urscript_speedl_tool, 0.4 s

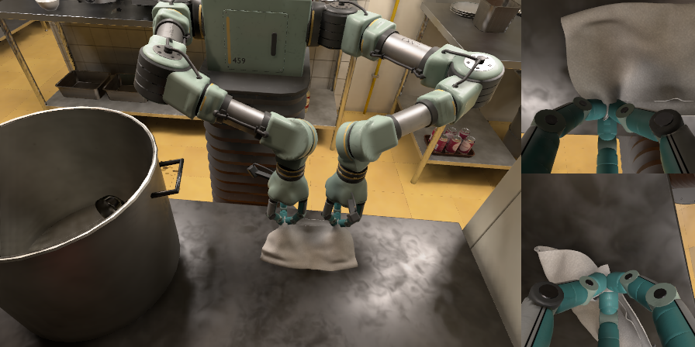R 75 623 487, 0 100 -4, 85 2 53, 0, tips 0 -9 146, 7 2 146, -6 4 146. L 203 622 483, 0 100 -4, -89 -2 -45, 0, tips 0 8 147, 8 -6 146, -5 -4 146. Camera 693, 2 70 72, 100 -3 0

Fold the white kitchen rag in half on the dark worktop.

speedl(in_tool([-0.082, -0.062, -0.166, 0.11, -0.16, 0.00]), a=5) # right
rq_move(181) # right
set_thumb([0.000, 0.000, 0.000]) # right
set_index([0.000, 0.000, 0.000]) # right
set_middle([0.000, 0.000, 0.000]) # right
speedl(in_tool([0.090, 0.055, -0.166, -0.10, 0.16, 0.00]), a=5) # left
rq_move(179) # left
set_thumb([0.000, 0.000, 0.000]) # left
set_index([0.000, 0.000, 0.000]) # left
set_middle([0.000, 0.000, 0.000]) # left
